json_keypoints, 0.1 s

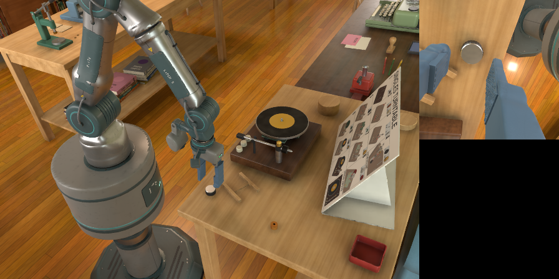R 368 -41 66, -12 5 -99, -94 32 13, 45. Base. Camera 663 -803 876, -25 73 -63, 97 24 -10
{"arm": {"points": [382.0, -46.3, 185.2, 398.5, -51.4, 62.1, 337.4, -30.3, 70.3]}, "base": [0.0, 0.0, 0.000]}

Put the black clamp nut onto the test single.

{"arm": {"points": [381.3, -45.6, 159.7, 398.4, -51.2, 36.6, 337.2, -30.2, 44.4]}}
